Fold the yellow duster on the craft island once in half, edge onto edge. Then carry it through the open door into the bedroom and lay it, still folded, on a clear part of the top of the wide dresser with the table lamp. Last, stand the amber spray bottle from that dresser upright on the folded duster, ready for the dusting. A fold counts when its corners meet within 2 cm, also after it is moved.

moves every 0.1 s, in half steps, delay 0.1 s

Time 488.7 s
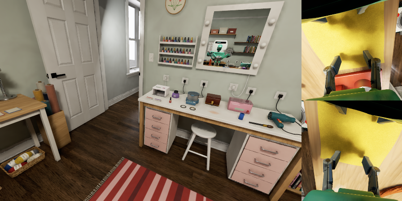C523 R409610001500600500546500589060e439527000 L387609012500600500454500411060e315518000

L495494498
hold
L498496499
hold
R498502499 L498502499
R499514502 L497512501
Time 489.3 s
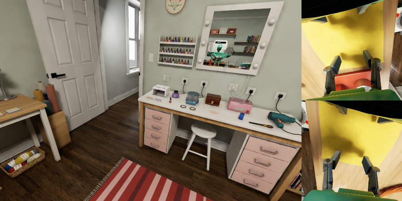C523 R409609000500600500546500589060e439527000 L387609012500600500454500411060e315517000

R500526504502500501500 L498524504
R499530506 L500528504
R500524504 L500524504
R497514501 L497514501
L496510498
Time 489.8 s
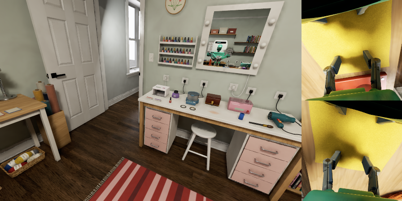C523 R409615002499600501546500589060e438530000 L387615013500600500454500411060e317522000

R498508499 L498508499
R498506499 L498506499
R498504499 L498506499500500500497
L496504498500500500496
R498504499 L496504498500500500509
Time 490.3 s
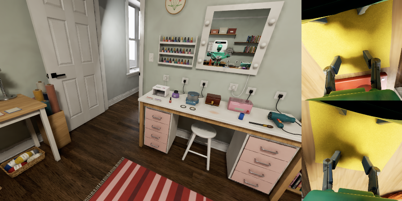C523 R409615002499600501546500589060e438530000 L387615013500600500454500411060e317522000

hold
hold
hold
hold
hold
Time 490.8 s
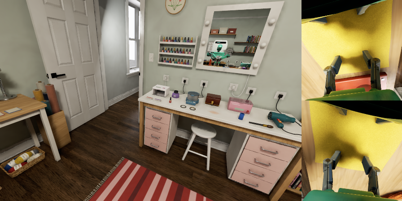C523 R409615002499600501546500589060e438530000 L387615013500600500454500411059e317522000

hold
R498504499500500500490 L496504498500500500490
R498502499500500500490 L496504498500500500490
R498502499500500500490 L498504499500500500490
hold
R498504499501500498490
